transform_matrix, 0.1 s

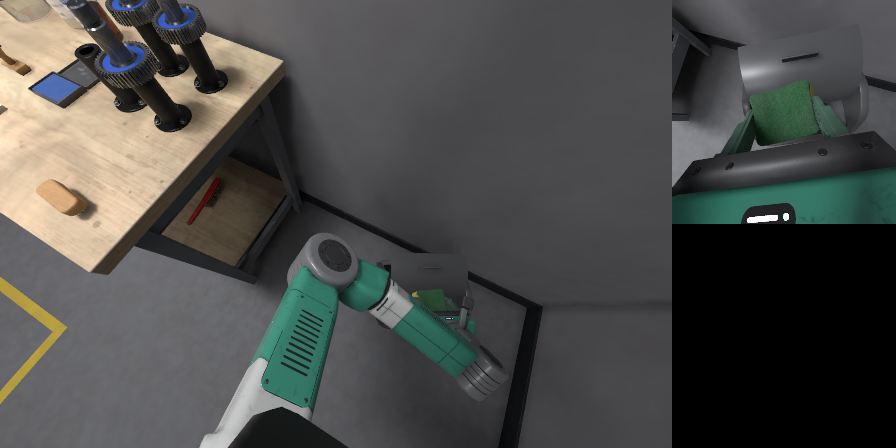R 397 -204 634, 51 23 -83, 47 -88 5, 72. Base. Camera 250 26 1308, 32 17 -93, 46 -89 0
matrix: 0.718 0.469 0.514 0.397 0.415 -0.882 0.226 -0.204 0.559 0.051 -0.827 0.634; gripper: 0.072
base: 0.000 0.000 0.000

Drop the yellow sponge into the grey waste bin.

matrix: 0.743 0.439 0.506 0.400 0.367 -0.899 0.240 -0.235 0.560 0.008 -0.829 0.587; gripper: 0.071
